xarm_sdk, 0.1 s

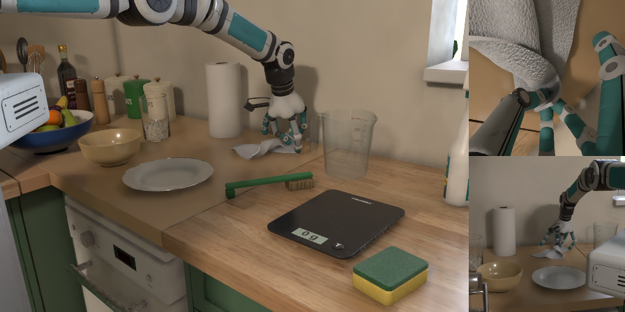R 654 -555 35, 26 -16 -95, 43 -86 26, 4, tips 0 -10 148, 89 -29 145, 7 7 147, -6 7 147, -52 -17 146. Camera -507 -408 390, 95 1 -32, -1 -100 -5
arm.set_servo_cartesian([653.5, -554.5, 35.2, 164.5, -8.7, 29.1])
arm.set_gripper_position(20)
arm.move_thumb(0.0, -10.1, 147.8)
arm.move_index(89.3, -29.1, 144.8)
arm.move_middle(7.3, 7.3, 146.9)
arm.move_ring(-5.5, 7.5, 146.6)
arm.move_little(-52.1, -16.7, 146.2)

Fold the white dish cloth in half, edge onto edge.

arm.set_servo_cartesian([659.8, -565.1, 30.5, 161.3, -5.8, 32.3])
arm.set_gripper_position(0)
arm.move_thumb(0.0, -6.2, 145.8)
arm.move_index(89.6, -28.6, 145.1)
arm.move_middle(2.2, 3.6, 143.8)
arm.move_ring(-2.5, 3.7, 143.4)
arm.move_little(-52.2, -16.7, 146.2)
